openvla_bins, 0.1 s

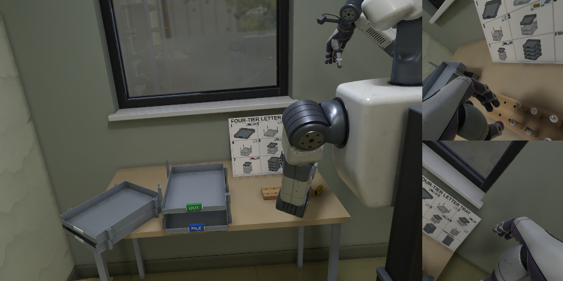R 483 -306 1264, 8 93 36, -3 -36 93, 96, tips 15 -12 123, 21 106 124, 4 106 125, -13 107 122, -28 104 102. L 341 117 1359, 3 92 39, 78 21 -58, 23, tips 15 -27 124, 24 -66 125, 6 -66 125, -10 -40 66, -21 -39 59. Base. Camera 761, -8 -93 -36

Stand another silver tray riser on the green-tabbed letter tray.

128 128 128 128 128 128 255 128 128 128 128 128 128 128 128 128 128 128 128 128 128 128 129 135 131 128 129 128 61 128 128 128 128 128 128 128 128 128 128 128 128 128 128 128 128 128 128
